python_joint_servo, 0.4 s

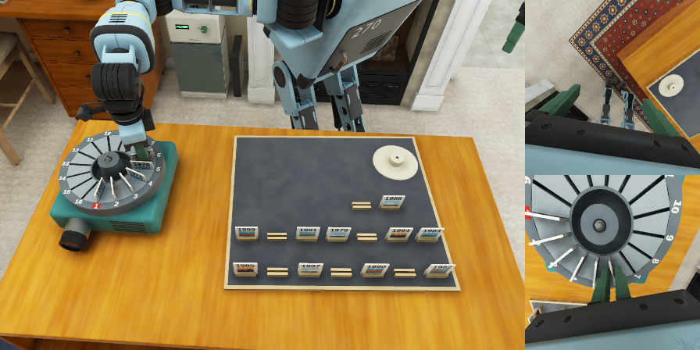R joints 108 133 -89 101 -87 87 -107, 91 -705 124, -1 0 -100, -96 27 1, 10. L joints 125 37 -75 113 108 -106 81, 407 145 284, 0 0 -100, 0 -100 0, 110. Torso joints 437. Base. Camera 736 -804 818, -50 34 -80, 56 83 0
right.servo_j([1.885, 2.323, -1.559, 1.760, -1.527, 1.513, -1.865])
right.gripper.move(0.010)
left.servo_j([2.177, 0.643, -1.300, 1.979, 1.886, -1.857, 1.406])
left.gripper.move(0.110)
torso.move(0.437)
base.move(0.000, 0.000, 0.000)

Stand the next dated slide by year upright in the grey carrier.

right.servo_j([1.882, 2.323, -1.551, 1.760, -1.524, 1.519, -1.865])
